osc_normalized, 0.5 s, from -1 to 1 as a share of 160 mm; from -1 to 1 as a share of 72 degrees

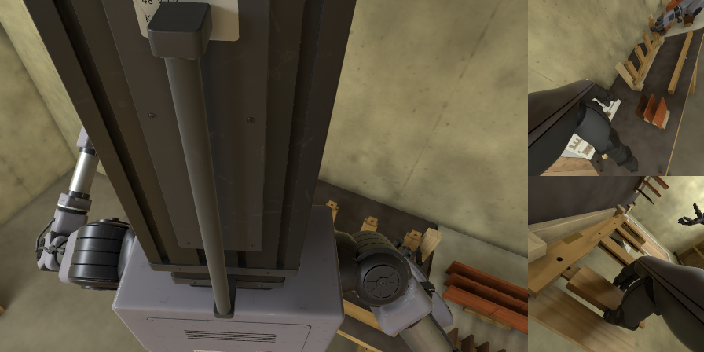R 349 -515 177, 91 -41 2, 41 91 -2, 37, tips 14 21 124, 23 72 125, 5 72 126, -12 43 56, -28 40 50. L 440 260 374, 0 1 -100, -50 87 1, 96, tips 15 12 123, 26 -105 124, 5 -106 125, -16 -106 122, -40 -102 103. Base. Camera -231 -38 1141, 67 1 -74, 4 -100 2

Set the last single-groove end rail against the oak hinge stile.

[-0.001, -0.015, -0.070, 0.011, -0.002, 0.000, 0.54, 0.000, 0.000, 0.000, 0.000, 0.000, 0.000, 0.000, 0.000, 0.000, 0.000, 0.000, 0.000, 0.000, 0.000, 0.000, 0.000, 0.000, 0.000, 0.000, 0.000, 0.000, -1.00, 0.000, 0.000, 0.000, 0.000, 0.000, 0.000, 0.000, 0.000, 0.000, 0.000, 0.000, 0.000, 0.000, 0.000, 0.000, 0.000, 0.000, 0.000]
